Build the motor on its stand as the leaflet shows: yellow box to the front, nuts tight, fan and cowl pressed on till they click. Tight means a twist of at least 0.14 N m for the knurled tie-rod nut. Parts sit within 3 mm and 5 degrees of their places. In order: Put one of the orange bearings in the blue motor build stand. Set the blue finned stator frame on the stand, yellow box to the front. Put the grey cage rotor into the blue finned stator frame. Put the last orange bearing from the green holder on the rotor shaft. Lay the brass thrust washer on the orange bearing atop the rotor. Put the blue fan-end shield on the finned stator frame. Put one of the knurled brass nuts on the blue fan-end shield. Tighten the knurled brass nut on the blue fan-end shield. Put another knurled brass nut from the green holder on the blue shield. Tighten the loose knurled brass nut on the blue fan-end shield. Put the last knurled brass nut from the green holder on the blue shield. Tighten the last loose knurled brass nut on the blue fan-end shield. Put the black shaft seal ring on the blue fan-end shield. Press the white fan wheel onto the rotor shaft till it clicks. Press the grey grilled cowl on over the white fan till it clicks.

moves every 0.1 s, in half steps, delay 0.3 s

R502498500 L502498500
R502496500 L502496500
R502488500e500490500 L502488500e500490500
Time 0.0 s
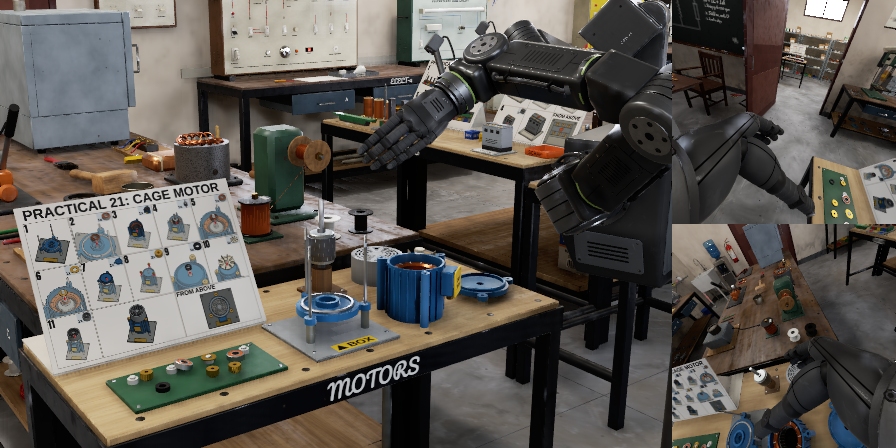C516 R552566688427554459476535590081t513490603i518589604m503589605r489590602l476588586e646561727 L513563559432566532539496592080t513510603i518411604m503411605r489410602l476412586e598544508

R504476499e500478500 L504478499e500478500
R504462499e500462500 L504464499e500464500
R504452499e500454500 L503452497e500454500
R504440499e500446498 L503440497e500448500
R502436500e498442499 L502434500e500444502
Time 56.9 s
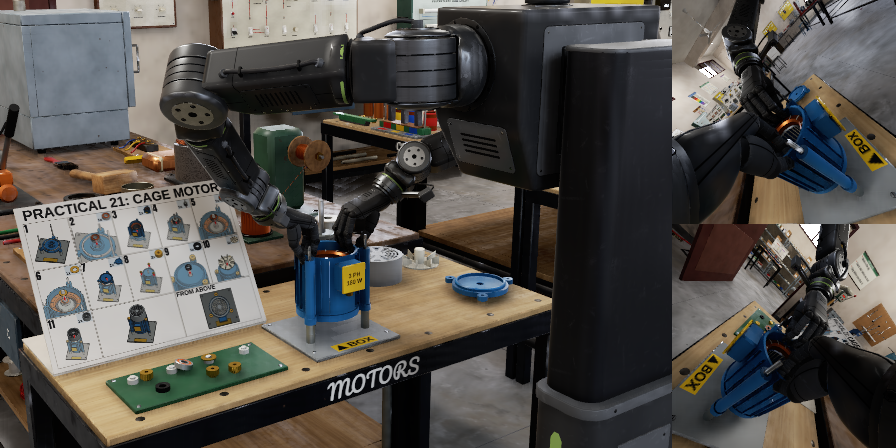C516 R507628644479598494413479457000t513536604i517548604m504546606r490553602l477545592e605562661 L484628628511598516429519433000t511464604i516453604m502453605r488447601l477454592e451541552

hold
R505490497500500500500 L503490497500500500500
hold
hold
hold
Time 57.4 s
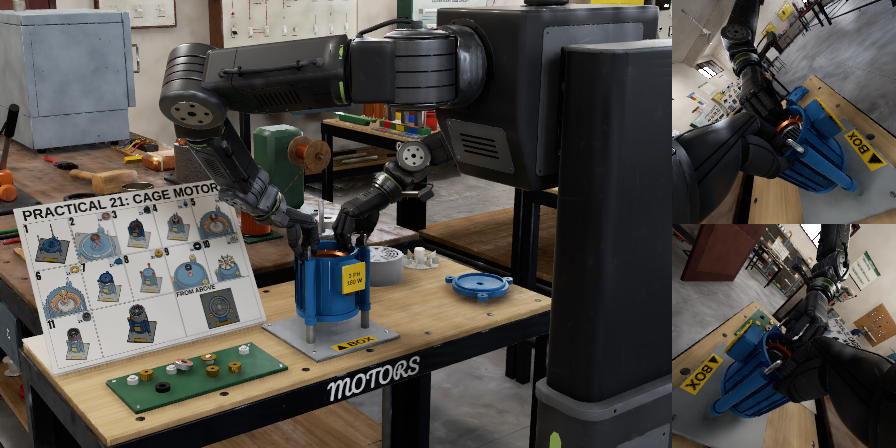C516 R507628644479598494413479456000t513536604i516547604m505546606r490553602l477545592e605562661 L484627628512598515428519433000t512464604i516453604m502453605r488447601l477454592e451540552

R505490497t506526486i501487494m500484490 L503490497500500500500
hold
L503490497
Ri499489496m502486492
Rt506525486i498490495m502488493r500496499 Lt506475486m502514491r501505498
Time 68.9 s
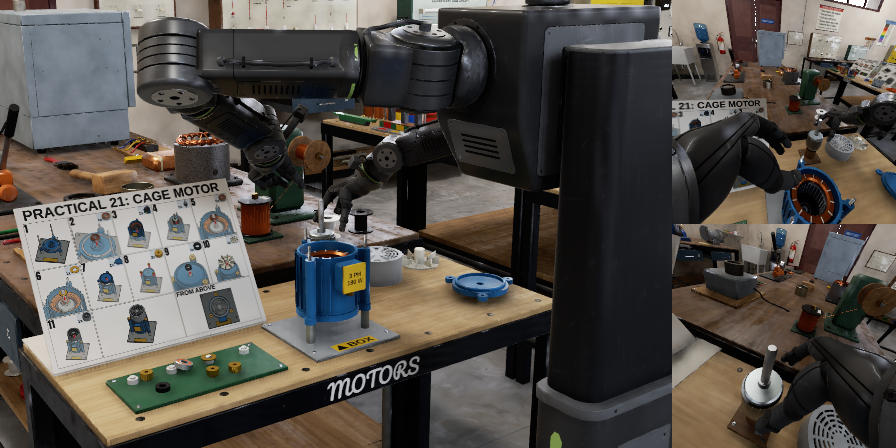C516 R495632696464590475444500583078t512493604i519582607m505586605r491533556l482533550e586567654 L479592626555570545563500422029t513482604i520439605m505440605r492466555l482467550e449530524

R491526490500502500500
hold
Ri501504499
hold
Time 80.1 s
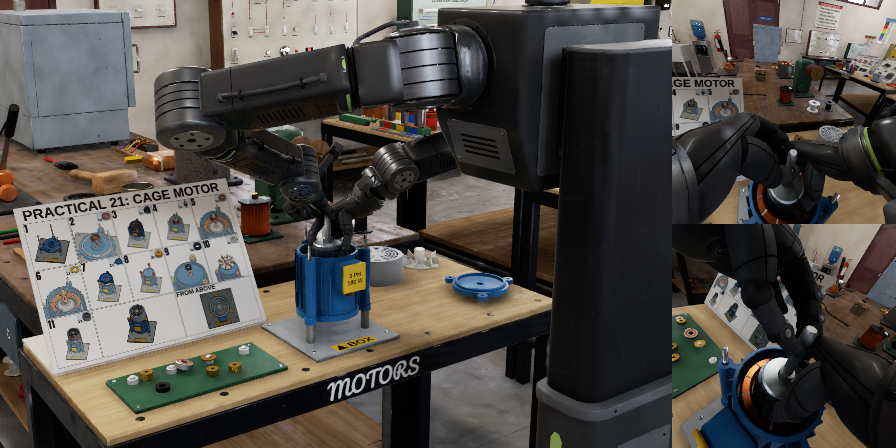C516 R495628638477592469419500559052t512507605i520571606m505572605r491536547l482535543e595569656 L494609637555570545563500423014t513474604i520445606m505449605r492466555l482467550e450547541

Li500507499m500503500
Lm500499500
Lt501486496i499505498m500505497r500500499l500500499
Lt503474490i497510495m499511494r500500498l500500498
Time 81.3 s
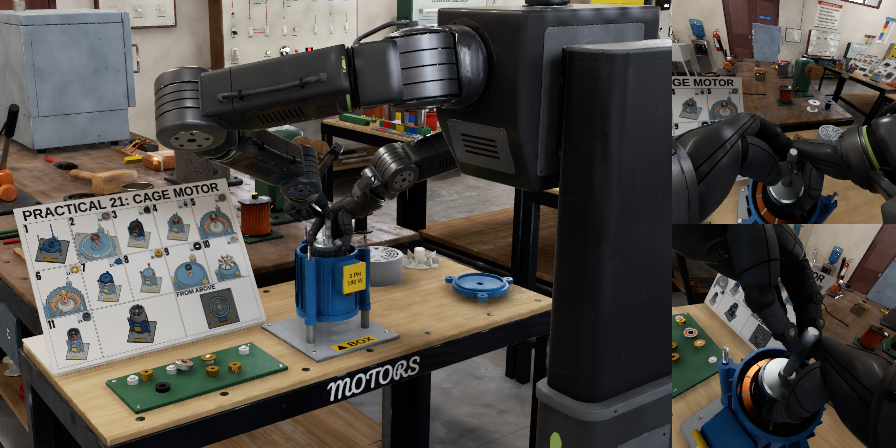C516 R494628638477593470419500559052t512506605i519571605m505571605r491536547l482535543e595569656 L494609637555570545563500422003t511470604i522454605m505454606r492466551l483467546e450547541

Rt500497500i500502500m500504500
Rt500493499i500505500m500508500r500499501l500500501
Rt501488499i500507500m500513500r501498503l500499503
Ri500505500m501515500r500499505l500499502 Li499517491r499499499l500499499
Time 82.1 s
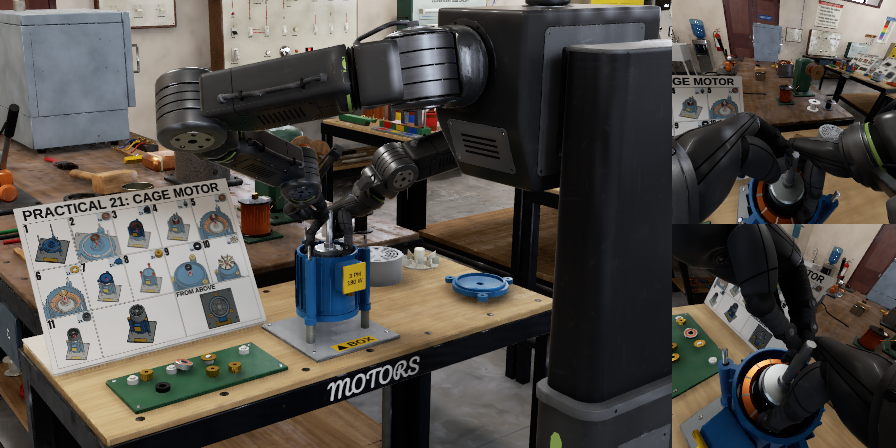C516 R494627638478593470419500559069t513496604i519579606m505576605r491534551l482534546e595568656 L493609637555570545563500423000t512460600i522458603m504460602r491465548l482466543e450547541

R501484504m500516499r500500501l500500501 Lt502492495i497505498
R500500500500500500500m499516499 Li497507497m500502500
Rm499513498 L500500500t503493496i497508496
R500510498 Li498509496
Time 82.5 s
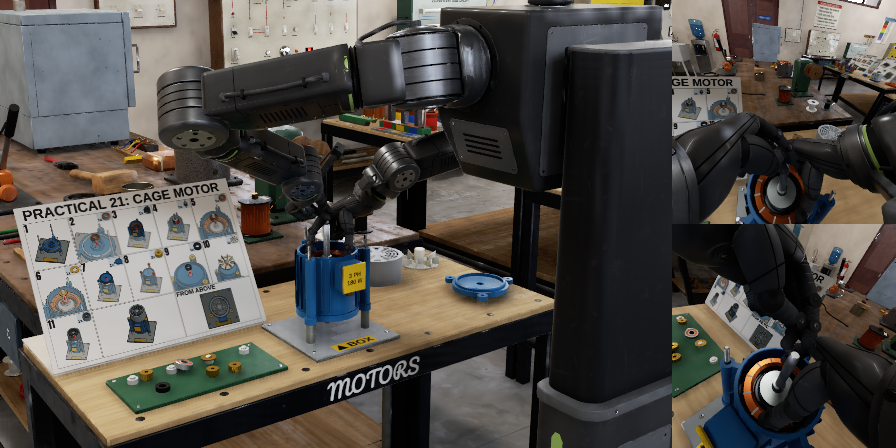C516 R495627638477593470419500559069t513499605i519579606m506582605r492534555l482533549e595568656 L495609637555570545563500422000t513447594i519462602m504470598r491464547l482465543e450547542

Rm498509499 Li499509495
Rm498507499
Rm498506499 Li498510495
Rm497506499 Lt504494496i498508496m500501499
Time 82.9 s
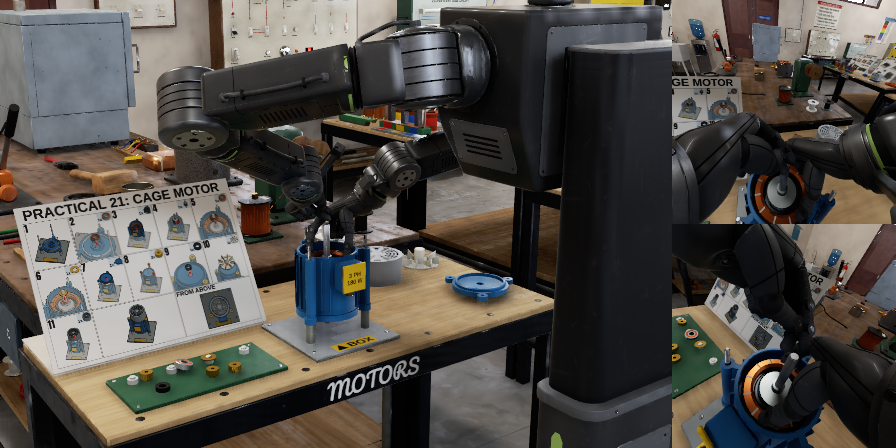C516 R495627638477593470419498559070t513500605i519579606m507586605r492534555l482533550e595569656 L495609637555570545563500422000t512447595i517462602m504470598r491464547l482465543e450547542

Rm497505499 Lt502506503i500498500m500491503r500501502l500500501
Lt500525509i502485503m501480506r500501503l501502504
Rm497505499 Lt500534510i502479503m501471507r500501505l500501505
Rm497505499 Li501480503r500501504l500501503
Rm497504499 Li501482503m501478507
Lt499523504i500485502m501487502r500500502l500500501
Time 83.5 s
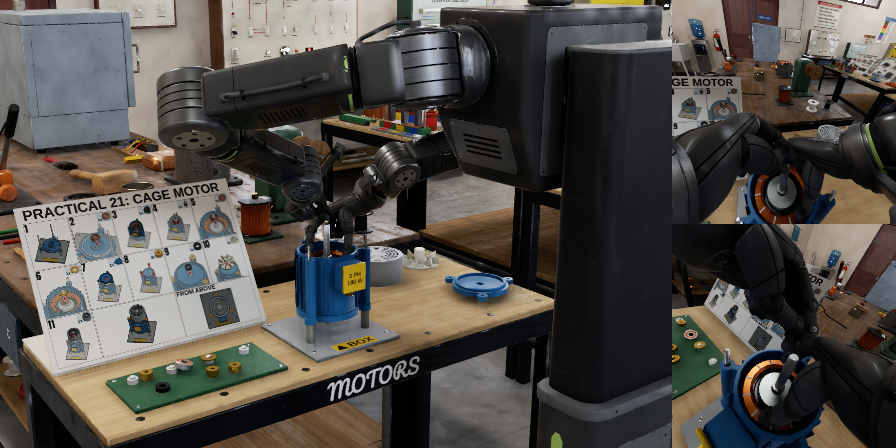C516 R495627638476593471419498559069t513500605i519579606m506584605r492534555l482533550e595569656 L494609637555570545563500422000t514449595i519458603m504466598r492465549l482466545e450547542

Rm497504500 Li500485502
Li500484502m500497500r500500502l500500501
Li501483502l500500501
Rm496504500 Li501482501
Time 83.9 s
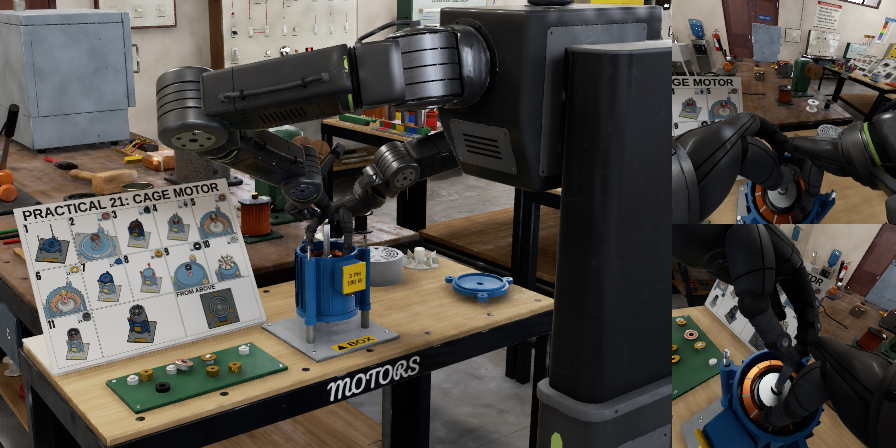C516 R495627638476592470419499559069t513500605i519579606m506583605r492534555l482533550e595568656 L494609637555570545563500422025t513481604i519447604m505439605r492465553l482466548e450547541

Li502481501r500501501
Rm496503500 Li502480501
Li502480502
Li502479501
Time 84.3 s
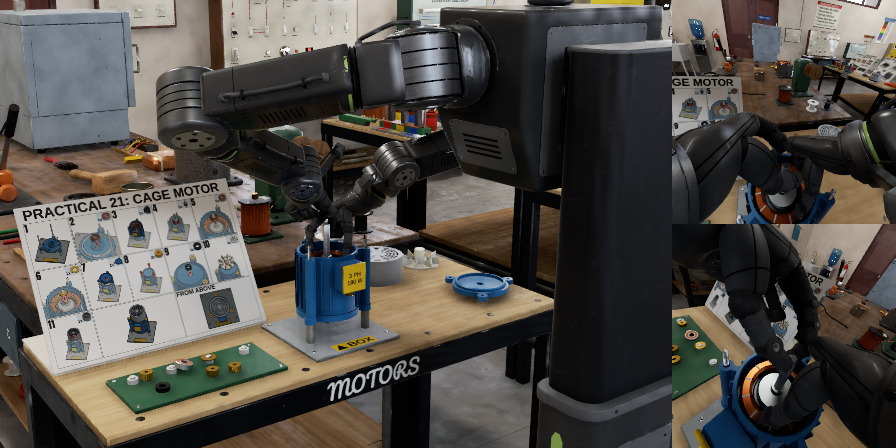C516 R495626638477592469419499559068t513500605i519579606m506583605r492534555l482533550e595568656 L494609637555570545563500422031t512484604i519443603m505437605r492466555l481466549e450547541

Rm495503501 Li502479501l501501501
Li503478501
Li503478501
Rm495503500 Li503477501
Li503476501
Rm494503500 L499500506
R503504495m494503500 L489488498i503475500
R504496493m494503499 L474470487
R507480496 L459464473497500505500i502476499
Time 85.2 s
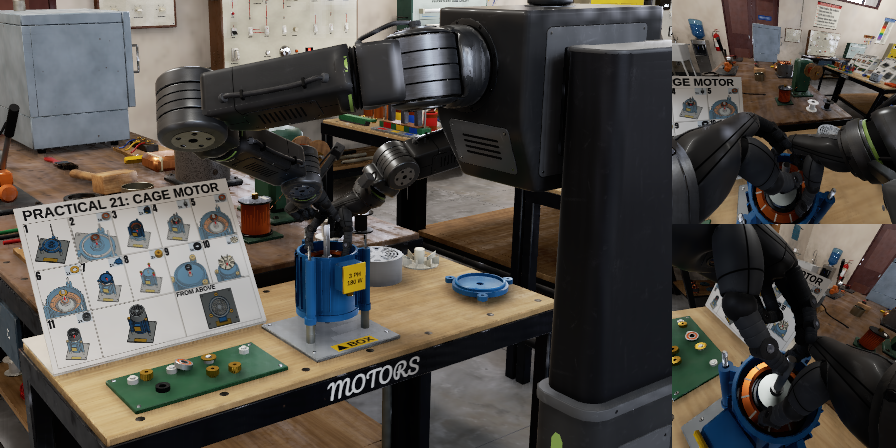C516 R495626638476592469419499559068t513500605i519579606m506582606r492534555l482533550e595568657 L494609636555570545563500422032t512484604i520440605m505437605r492467555l482467550e450547541

R512462506 L449468458493502512500i499506500
R516442515m499500500 L442480446484504520500i498518500
R523430521m504497500e520452526 L436494439478504530500i498518500
R534432533499504502500m505495501 L434506437475506535500
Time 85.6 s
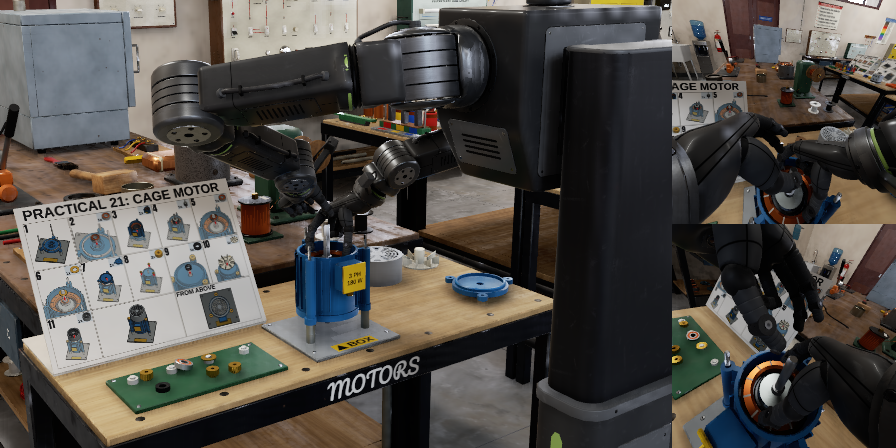C516 R495625638477592469419500559069t513500605i519579606m501584605r492534555l482533550e596567657 L489605634554571544563500422044t512484604i522416605m505437605r492467555l482467550e449542535

R545444543497510505500m504495500 L430512438474506537500e502464463
R559462552494518508500 L428514439472506537500i500502500e502484456
R568476556492522510500 L430516436472506537500e506498454
R577486558491526512500 L430516436472506537500e506506454
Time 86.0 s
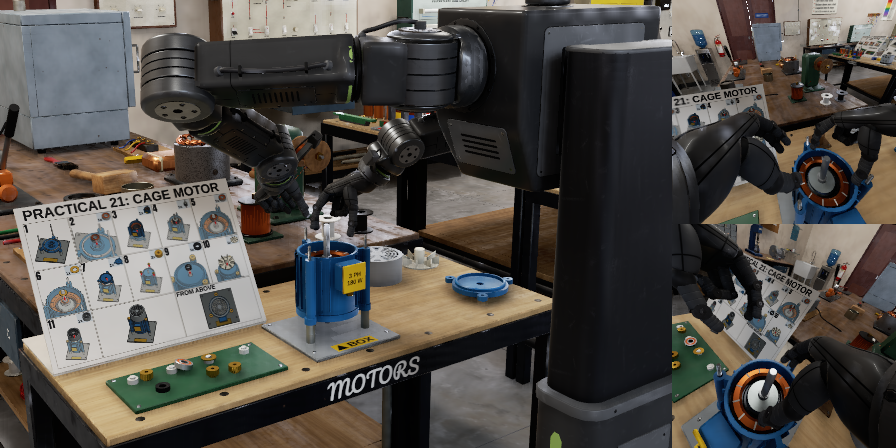C516 R499614642476592470420499560068t513500605i519579606m505581605r492534555l482533550e602560661 L478605624543584534561502421035t512484604i520436605m505437605r492467555l482467550e448533528

R579490558491526512500 L432518436472506537500e507508459
R580490560491526512500 L433524440474506537500e508516465
R580490560491526512500 L434534446473504535500e507520476
R580492560491528512500 L434554454477504532500e501518496
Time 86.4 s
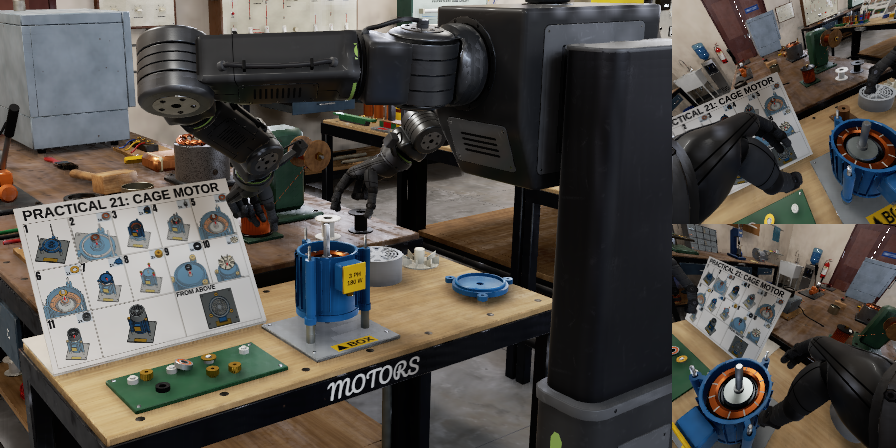C516 R510610652467589469429498570066t513500605i519579606m506579605r492534555l482533550e617560662 L465608613524595519558502418034t512484604i520438605m505437605r492467555l482467550e449533519

R580492560493528512500 L436572462478504530500e498520511
R580494560493526512500 L439590469482504527500e496528528
R577492558491526512500 L442602472483504524500e498544533
R578492560491526512500 L443610476485502522500e498548544
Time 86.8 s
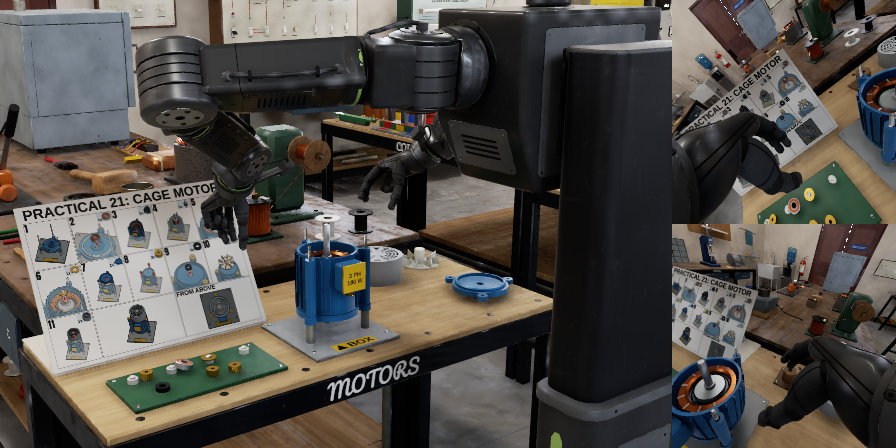C516 R522608662456585471441497581066t513500605i519579606m506579605r492534555l482533550e632559660 L453615604505600504555501417034t512484604i520438605m505437605r492467555l482467550e450536517

R577490558491526512500 L444612478485502522500e499548549
R579492558491526512500 L448608479487502522500e502548551
R579492558491528512500 L454600480488502519500e504548552
R579492558493528512500 L465588483491502514500e508548541
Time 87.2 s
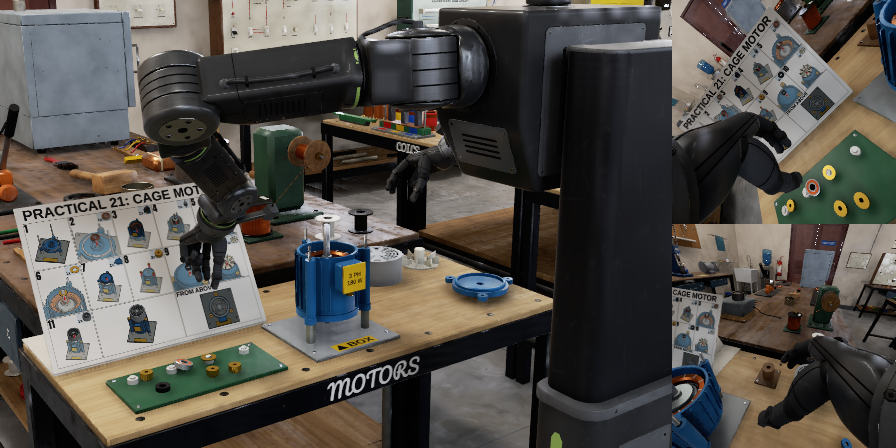C516 R535606672445580474454497589066t513500605i519579606m506579605r492534555l482533550e645556656 L442632599492599494553499415034t512484604i520438605m505437605r492467555l482467550e449543523

R577490558493526512500 L474576487e509546537
R559494544494520510500 L488554491
R536496524 L495530495
hold
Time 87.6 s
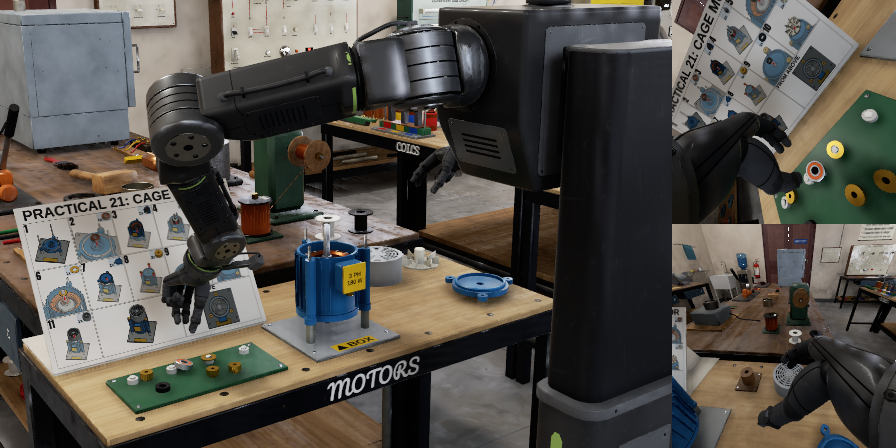C516 R548605683436574480469499595066t513500605i519579606m506579605r492534555l482533550e655553651 L433649596482597487552499415034t512484604i520438605m505437605r492467555l482467550e450551530

hold
hold
hold
hold
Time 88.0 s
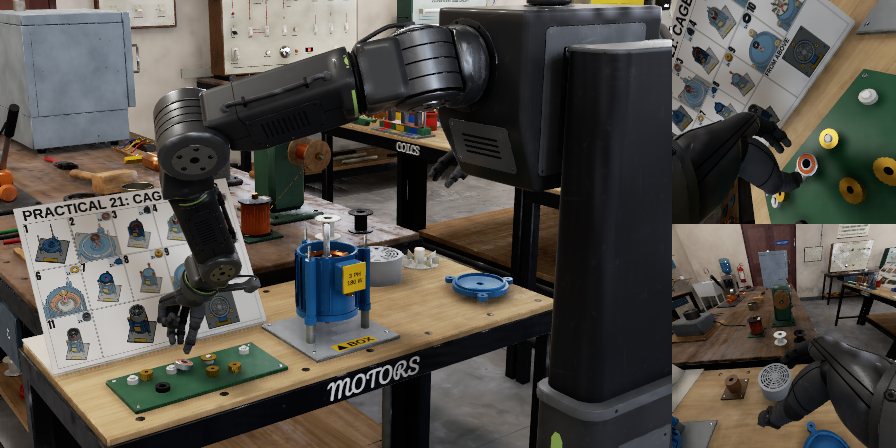C516 R554604687432572483476501597066t513500605i519579606m506579605r492534555l482533550e658551650 L432654595481597487552499415034t512484604i520438605m505437605r492467555l482467550e451554532

hold
L500498498
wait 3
L504510501499500506500t500504500i500495500m500495500
L509520504499500513500t500505500
L509530504499502515500
L507534503499502513500
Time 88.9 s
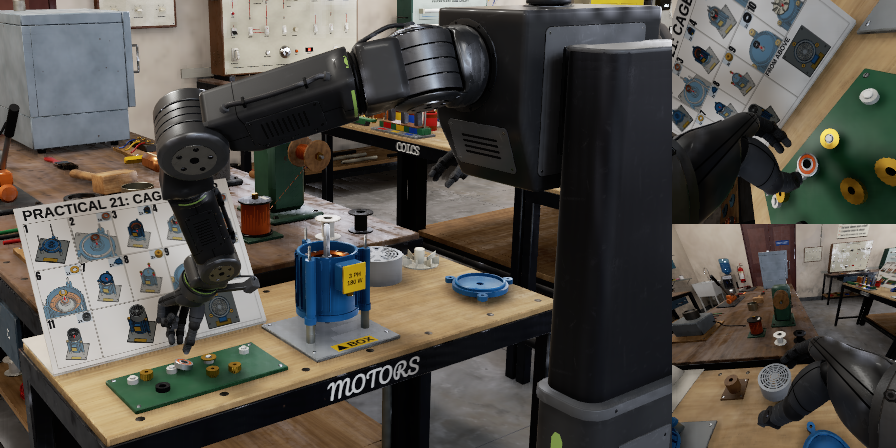C516 R554604687432572483476501597066t513500605i519579606m506579605r492534555l482533550e658551650 L432654595481597487552499415034t512484604i520437605m505437605r492467555l482467550e451554532

L501534498
L497532497
L497522495
hold
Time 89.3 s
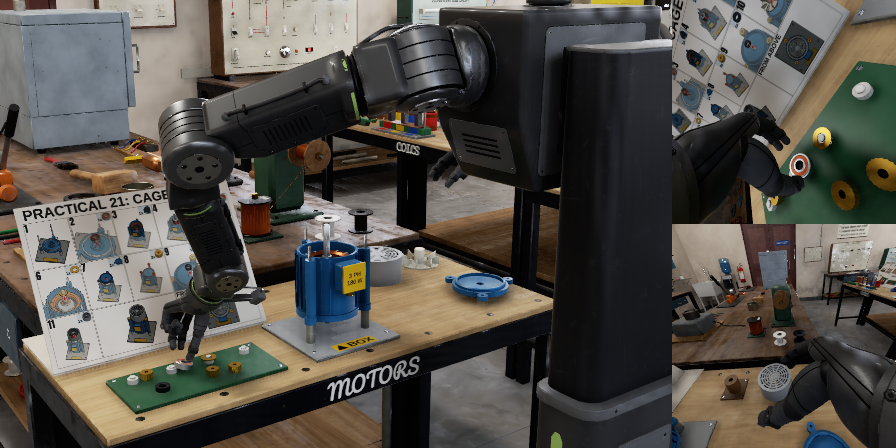C516 R554604687432572483476501597066t513500605i519579606m506579605r492534555l482533550e658551650 L433659596474595486552502414043t512489604i520433605m505433605r492467555l482467550e453559535

hold
hold
hold
hold
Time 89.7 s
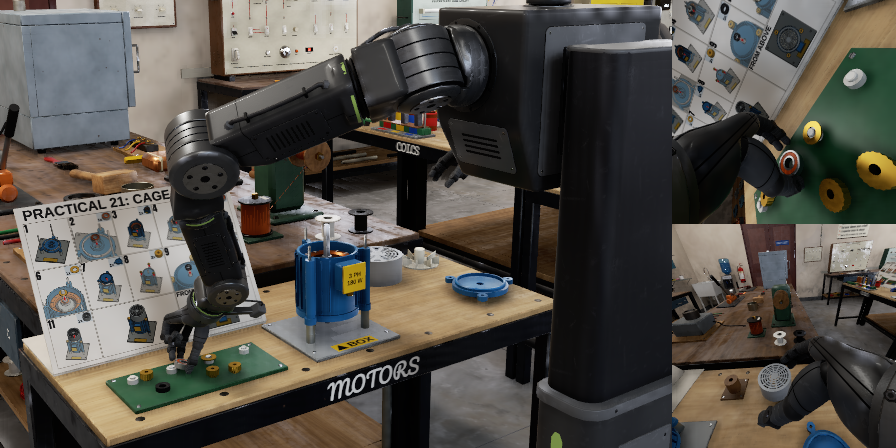C516 R554604687432572483476500597066t513500605i519579606m506579605r492534555l482533550e658551650 L432663595473595486551503414043t512489604i520433605m505433605r492467555l482467550e453561535

L500500498
L500502498i500499500
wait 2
Lt500497500i500502500m500503500
Lt500495500i500505500m500505500
hold
R500498498 Lt500496500m500505500
Lt500496500i500505500m500505500
Lt500496500m500505500
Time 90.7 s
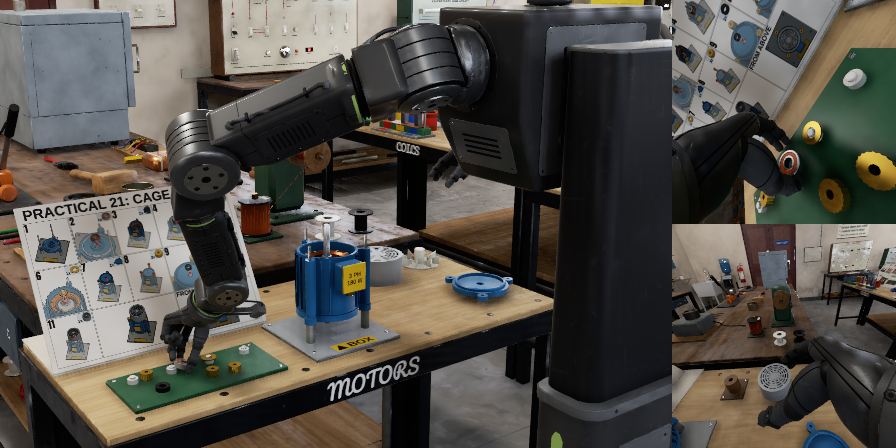C516 R554604687432572483476501597066t513500605i519579606m506579605r492534555l482533550e658551650 L432663595473595487551503414038t512486604i520434605m505436605r492467555l482467550e453561535

Lt500496500i500505500m500505500
Lt500496500m500505500
Lt500501500i501505500m500499500
Li501505500
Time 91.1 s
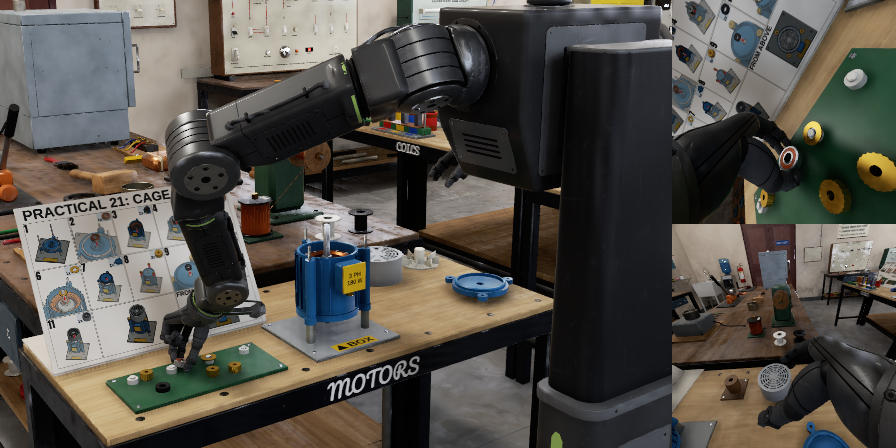C516 R554604687432572483476501597066t513500605i519579606m506579605r492534555l482533550e658551650 L432663595473595487552503414029t512482604i519437605m505442605r492467555l482467550e453561535

Li500505500
Li500506500
Li500506500
Li500507500
Lt501494499i500504499m500503499
L501504496t501488498i499506498m500505499r500500498l500500498
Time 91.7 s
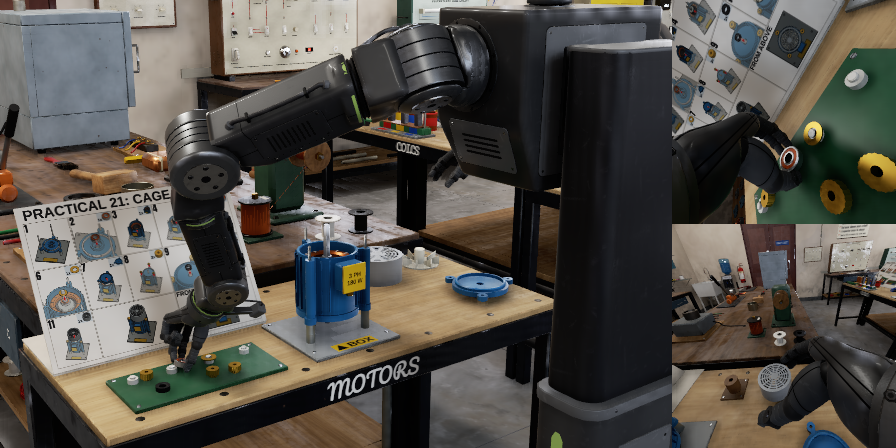C516 R554604687432572483476501597066t513500605i519579606m506579605r492534555l482533550e658551650 L432663595473595487552503414029t512483605i520441606m505441605r492467555l482467550e453561535

L501502496t502483496i499509497m500507498
Lt501485497r500500497l501500498
Li499511497m500507498l501499498
Lr500500498
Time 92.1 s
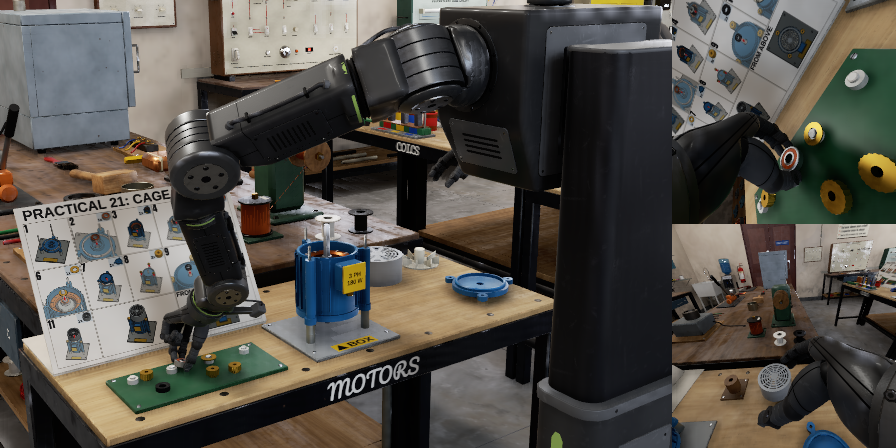C516 R554604687432572483476501597066t513500605i519579606m506579605r492534555l482533550e658551650 L432663595473595487552503414026t513481604i520442606m505443605r492467554l482467549e453561535

Lr500500498l500500498
hold
Lt502485496m499505498r500500498l500500498
hold
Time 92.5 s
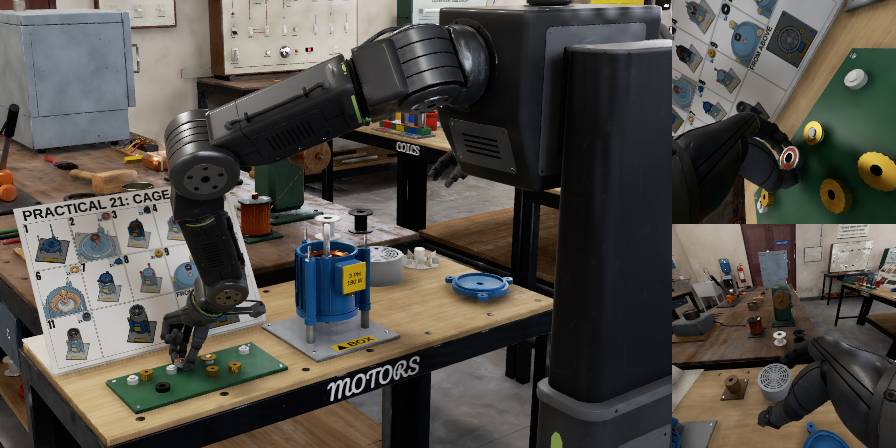C516 R554604687432572483476501597066t513500605i519579606m506579605r492534555l482533550e658551650 L432663595473595487551503414025t512481604i520443605m506444605r492467551l483467546e453561535

Li499509498r500499498l500499498
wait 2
L501484498
L501464498t501485496r500499499l500499499
L504442501500504500500t501487497i499509498
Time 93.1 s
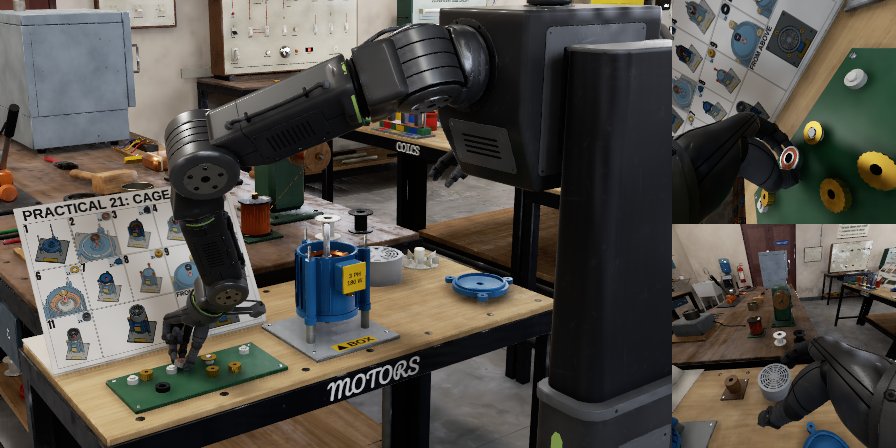C516 R554604687432572483476501597066t513500605i519579606m506579605r492534555l482533550e658551650 L432663595473595487551503414024t512480604i520442606m505444605r492466549l482466543e453561535

L512428506501510498500t501490498i499508498m500503499e484450475
L522408513503520493500t501489498m500504499r499499499e482434467
L531390519504528491500t501487497i499509498
L538378524504536489500t501485496m500505498
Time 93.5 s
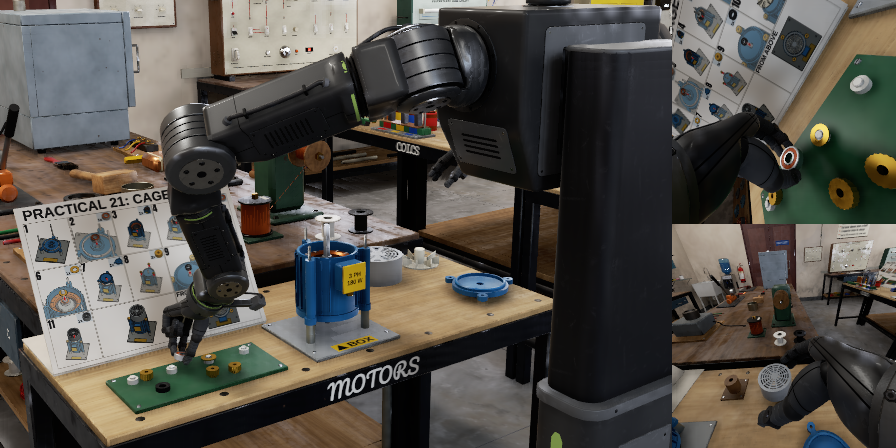C516 R554604687432572483476501597066t513500605i519579606m506579605r492534555l482533550e658551650 L432657595473595487551502414025t512480604i520442606m505444605r492465548l482465543e451556532

L543374525504538489500t501484496
L545374526503540487500m500506498r500499500e498440449
L548376528503540487500t502485496i498510497e503456452
L555390534505540486500e502464467
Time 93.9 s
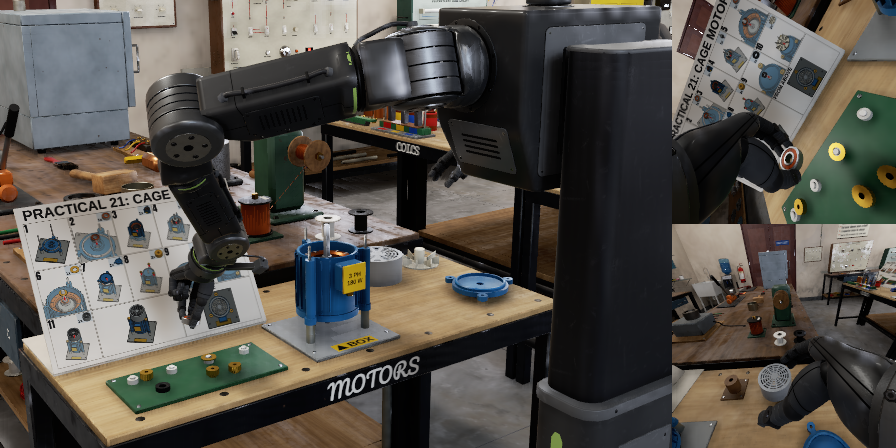C516 R554604687432572483476501597066t513500605i519579606m506579605r492534555l482533550e658551650 L438639599476597493536502407024t512480604i520443606m505444605r491464547l482465542e449544524

L565406542506538488500e499466494
L581432555506536488500
L591454565504534491500
L603472571502532491500
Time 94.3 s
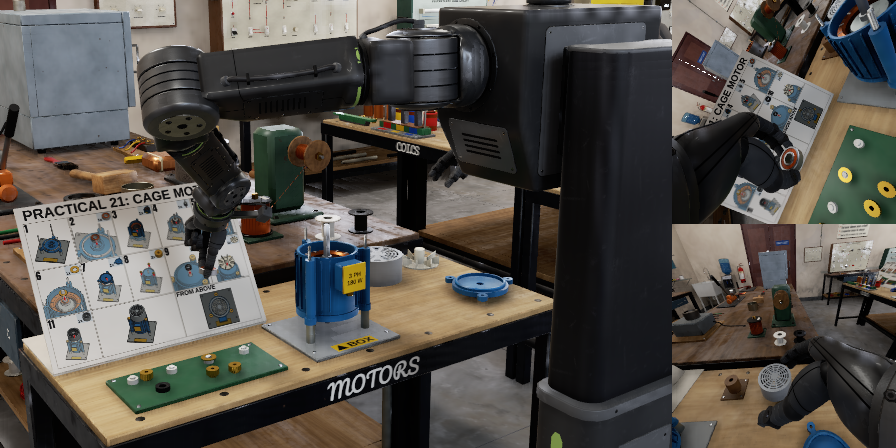C516 R554604687432572483476501597066t513500605i519579606m506579605r492534555l482533550e658551650 L446619604481598500514502401024t512481604i520443605m505444605r491464547l482465542e450537517

L607480574502532491500t502487497i499508498m500504499
L612484575504532489500t502489497i499507498m500503499
L612486575504532489500t502487497e500492598
L612486577504532489500t502486497i499508498m500504499e508492603
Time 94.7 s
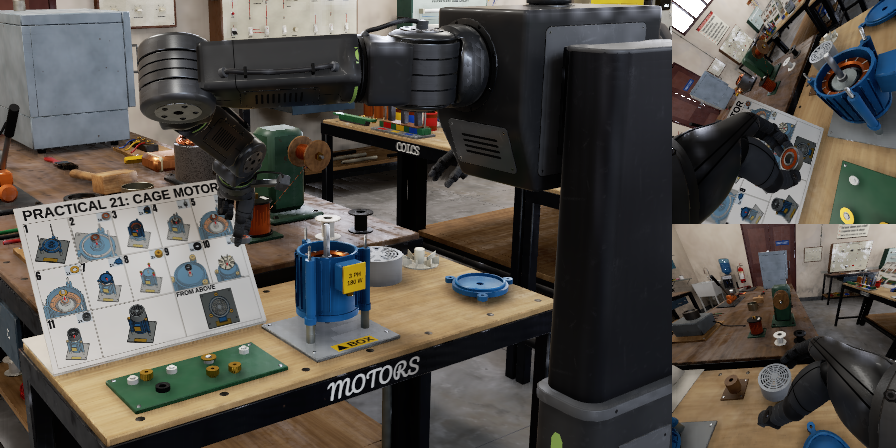C516 R554604687432572483476501597066t513500605i519579606m506579605r492534555l482533550e658551650 L461611615487599505495504400024t512481604i520443605m505444605r491464547l482465542e448534527

L610488575504530491500t502484496i499509498m500505498e512492604
L602496569504528491500e516500597
L587504556504524493500e519506584
L558506536503516495500
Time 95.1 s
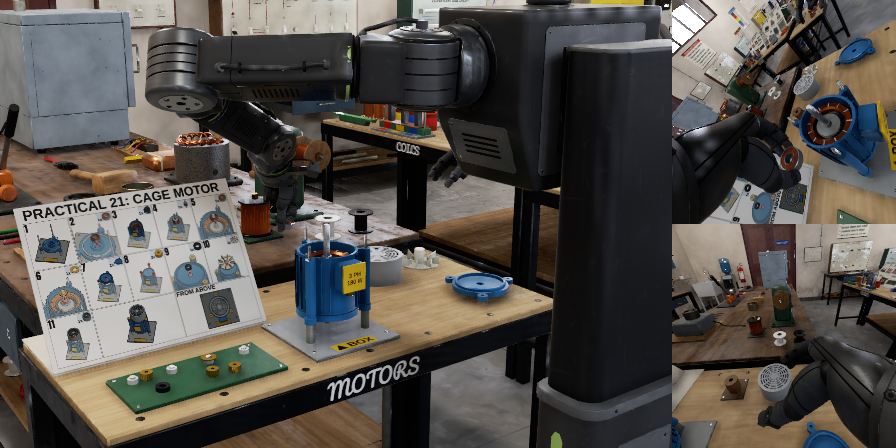C516 R554604687432572483476500597066t513500605i519579606m506579605r492534555l482533550e658551650 L480609629494600508477506403025t512481604i520443605m505444605r491464547l482465542e449533544

hold
hold
Lt502489498i499507498m500503499
hold
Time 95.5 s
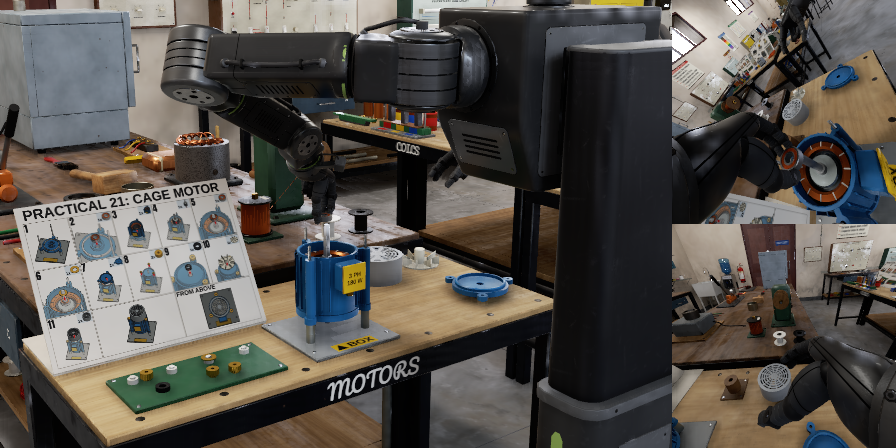C516 R554604688432572483476501597066t513500605i519579606m506579605r492534555l482533550e658551650 L494610638499600510464508407024t512480604i520443606m505444605r491464547l482465542e452534555

hold
hold
L500500498
L496504499
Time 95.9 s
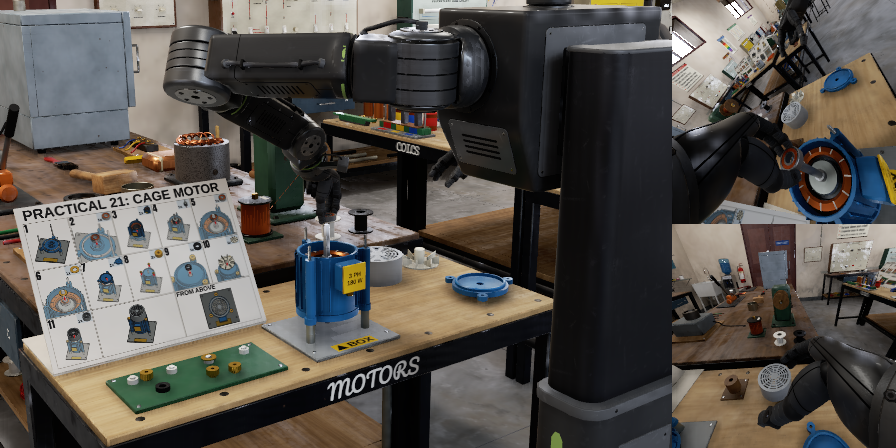C516 R554604687432572483476501597066t513500605i519579606m506579605r492534555l482533550e658551650 L494610638499599510464509407025t513481604i520443605m505444605r491464547l482465542e452534555

L496508501
L496512501
L500512498
L501512498
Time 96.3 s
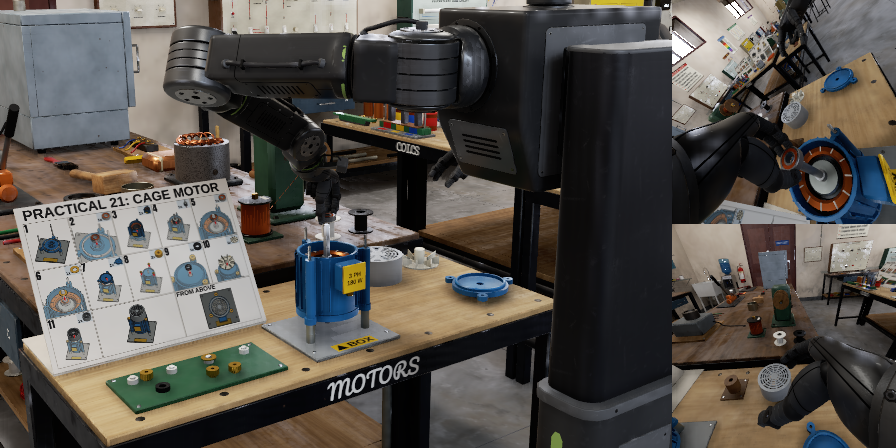C516 R554604687432572483476501597066t513500605i519579606m506579605r492534555l482533550e658551650 L494610638499599510464509407025t513481604i520443605m505444605r491464547l482465542e452534555

L501512498
L500514498
L500514498
L501514498
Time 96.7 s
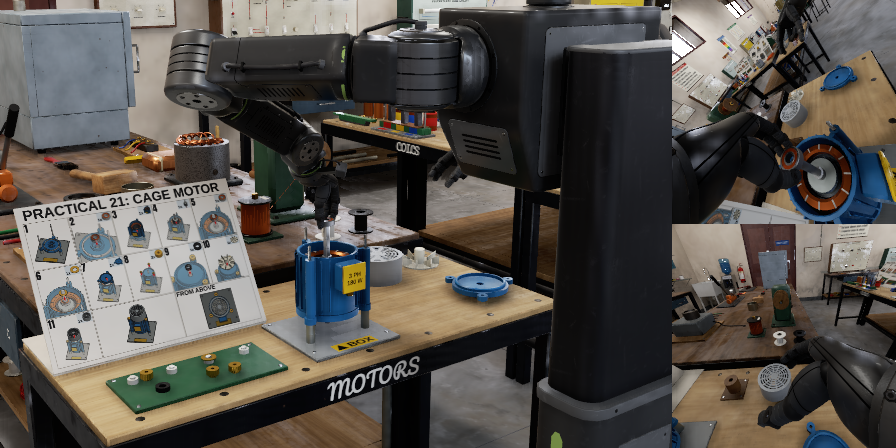C516 R554604687432572483476501597066t513500605i519579606m506579605r492534555l482533550e658551650 L494613639499599510464509407025t513481604i520443605m505444605r491464547l482465542e452536556

L501512498
L501512498
L499514496
L501514496
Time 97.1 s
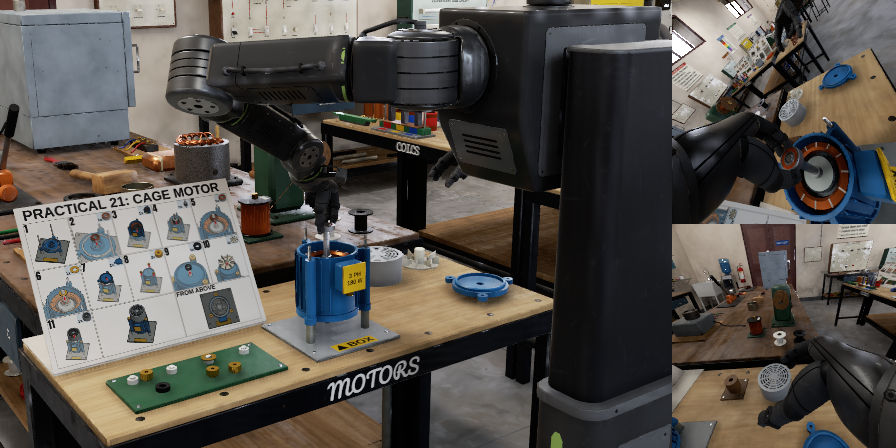C516 R554604687432572483476501597066t513500605i519579606m506579605r492534555l482533550e658551650 L494615639499599510464509407025t513481604i520443605m505444605r491464547l482465542e452538556

L501514498
L500512498
L500514498
L500514498
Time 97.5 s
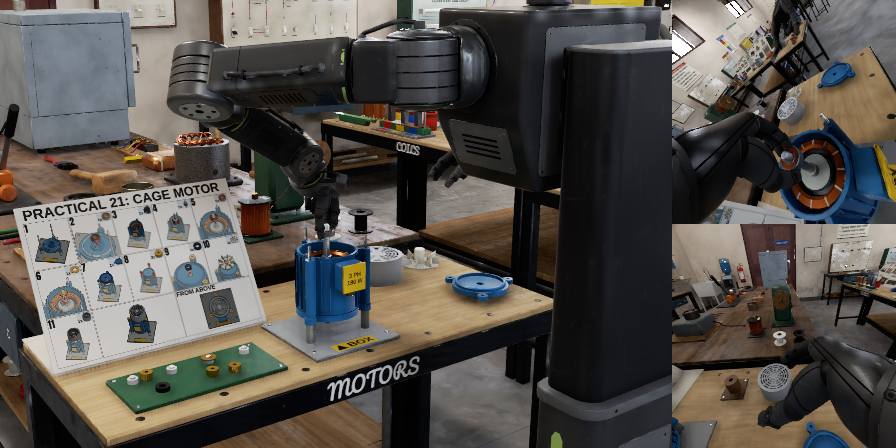C516 R554604687432572483476501597066t513500605i519579606m506579605r492534555l482533550e658551650 L494618639499599510464509407025t513481604i520443605m505444605r491464547l482465542e452540556

L501514498t500489498
L501512498
L501512498
L500512498
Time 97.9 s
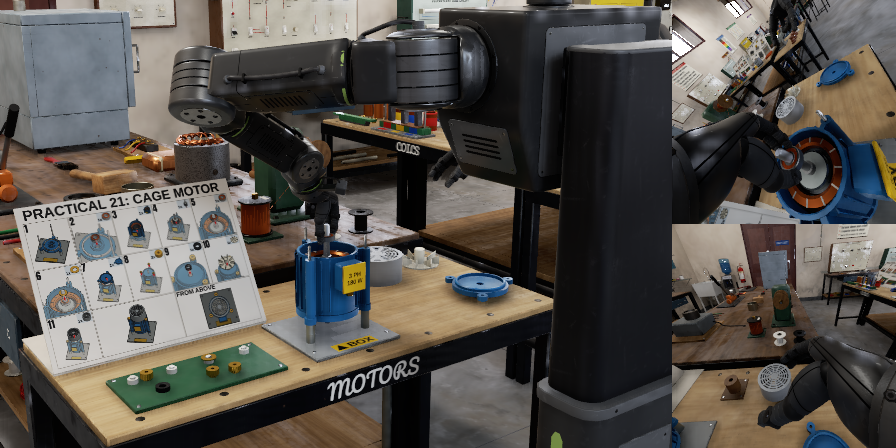C516 R554604687432572483476501597066t513500605i519579606m506579605r492534555l482533550e658551650 L494620639499599510464509407025t513481604i520443605m505444605r491464547l482465542e452542557

L500512498
L500512498
L499514496
L499514496
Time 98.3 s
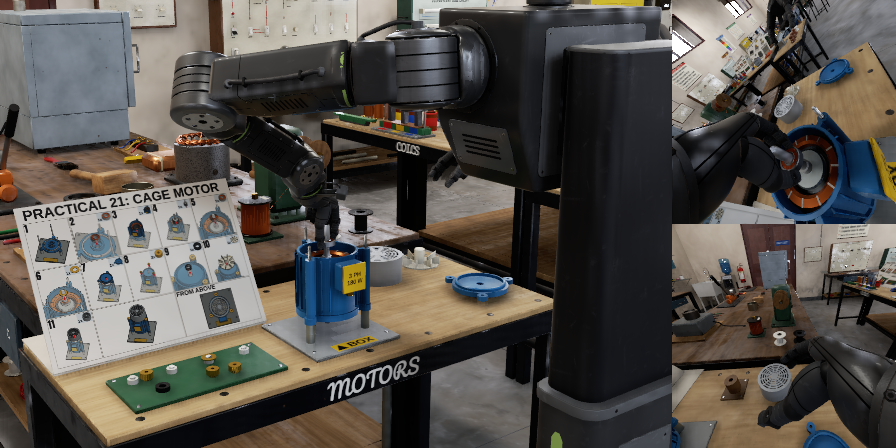C516 R554604687432572483476501597066t513500605i519579606m506579605r492534555l482533550e658551650 L494622639499599510464509407025t512481605i520443605m505444605r491464547l482465542e453544557

L500514498
L500514498
L500512498
hold
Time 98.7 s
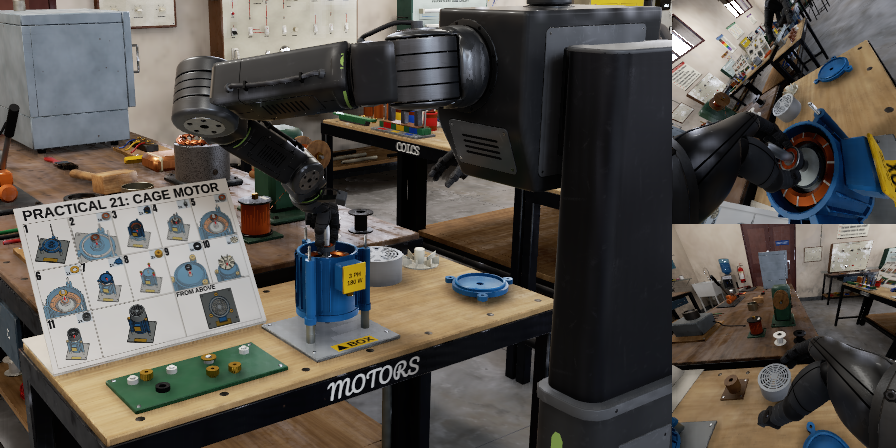C516 R554604687432572483476501597066t513500605i519579606m506579605r492534555l482533550e658551650 L494625639499599510464509407025t512481605i520443605m505444605r491464547l482465542e453545557

hold
hold
Lt501491498i499505499m500502499
Lt500497500i500502500m500501500
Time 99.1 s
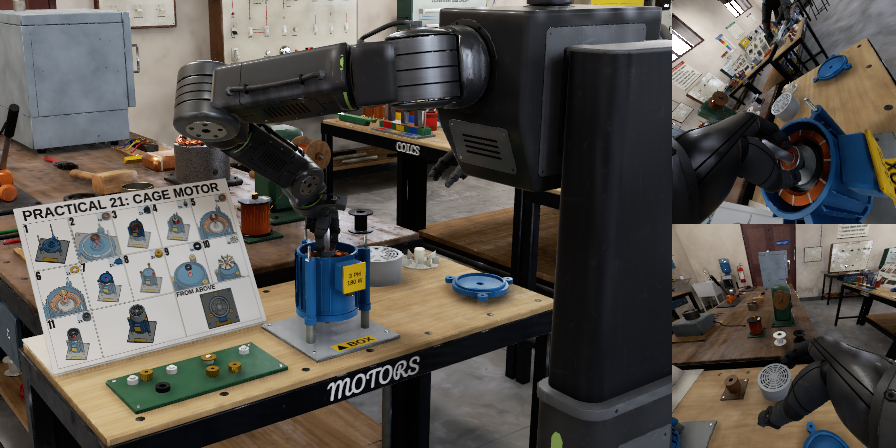C516 R554604687432572483476501597066t513500605i519579606m506579605r492534555l482533550e658551650 L494627639499599510464509407025t512481605i520443605m505444605r491464547l482465542e453547557

Lt500501500i500499500m500499500
Lt500501500i500499500m500499500
Lt500502500i500498500m500498500
Lt500502500i500498500m500497500
Lt500505500i500494500m500494500r500501501l500501501
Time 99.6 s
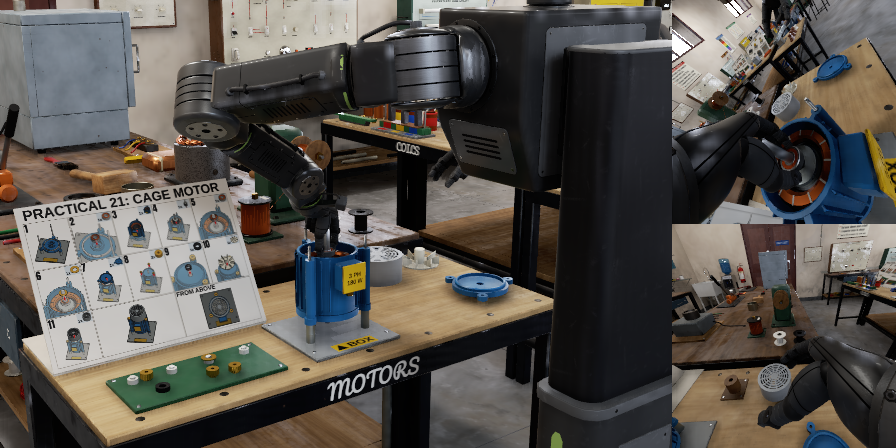C516 R554604687432572483476501597066t513500605i519579606m506579605r492534555l482533550e658551650 L494627639499599510464509407028t512483605i520441606m505443605r491464547l482465542e453547557

Lt500506500i500492500m500492501r500500503
Lr500501504l500501503
Lm500496500
Lr500503504l501501505
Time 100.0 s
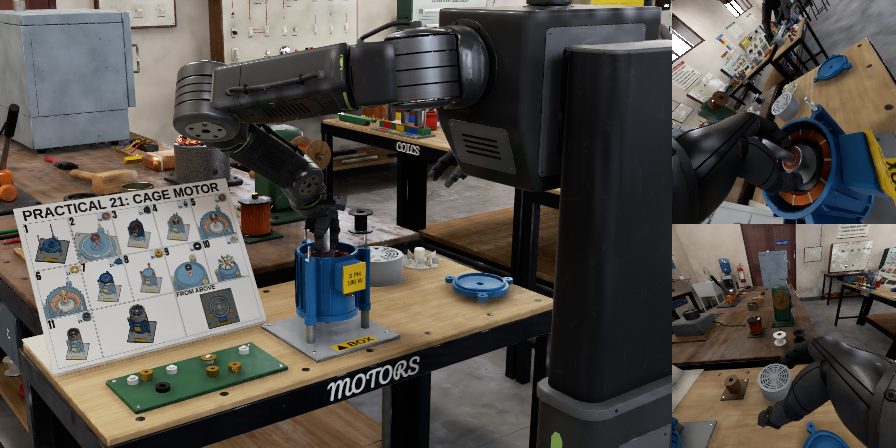C516 R554604687432572483476501597066t513500605i519579606m506579605r492534555l482533550e658551650 L494627639499599510464509407038t512487605i520435606m505437605r491464548l481466543e453547557

Lt501500500r500501504l500500503
Lr500501503l500500502
Ll500500501
Lr500500501
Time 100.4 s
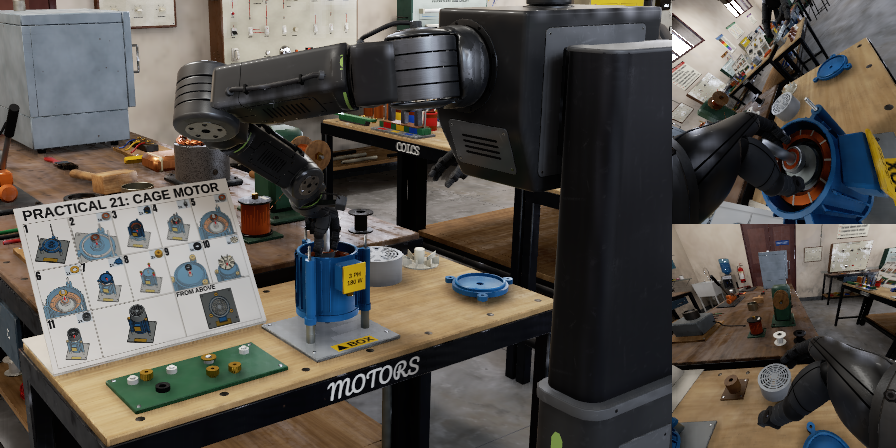C516 R554604687432572483476501597066t513500605i519579606m506579605r492534555l482533550e658551650 L494627639499599510464509407044t512489605i520432606m505433605r491466554l482467548e453547557

Ll501500501
hold
hold
Ll500501501
hold
L501498496
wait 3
L501452498
L499410496e490434494
